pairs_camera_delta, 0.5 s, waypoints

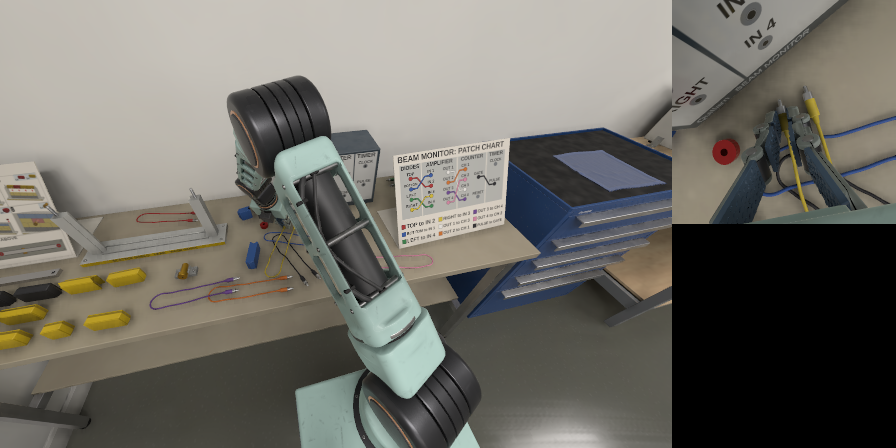R -184 -2 856, 7 38 92, 98 15 -14, 11. Base. Head -14 46. Camera 636, 0 -70 -72

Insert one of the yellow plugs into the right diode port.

position x=+1 y=-10 z=-15 rotation rx=-0.2 ry=-0.2 rz=+0.0 grip=-10 | head pan=+0.0 tilt=-0.1
